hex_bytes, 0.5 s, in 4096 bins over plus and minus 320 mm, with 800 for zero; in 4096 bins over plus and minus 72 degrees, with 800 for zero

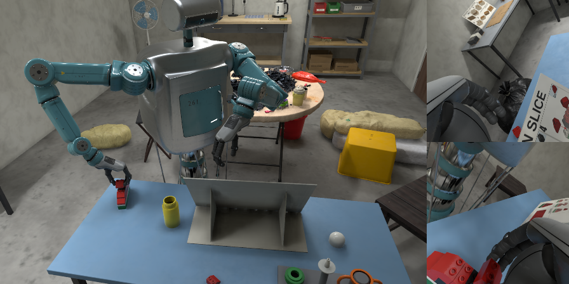R -405 755 952, 0 100 3, 99 -1 10, 26, tips 16 26 125, 25 66 126, 7 67 125. L 25 522 769, 0 100 0, 66 0 75, 48, tips 15 -15 124, 24 -78 126, 6 -78 125. Base. Camera 859, -2 52 86, 100 3 0

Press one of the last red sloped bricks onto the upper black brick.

8017FF83A800800800E1E8008008008008008008008008008008008008008008007FE800800800800800800800800800800800800
